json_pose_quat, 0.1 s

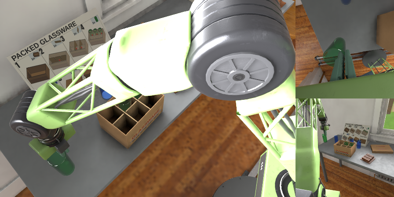R 835 219 179, 0 0 -100, -29 -96 0, 5. Base. Camera 491 384 907, 20 -52 -83, -93 -38 1
{"arm": {"position": [0.835, 0.219, 0.179], "rotation": [0.001, 0.989, -0.149, -0.001], "gripper": 0.005}, "base": [0.000, 0.000, 0.000]}

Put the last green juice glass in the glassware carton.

{"arm": {"position": [0.835, 0.219, 0.184], "gripper": 0.000}}
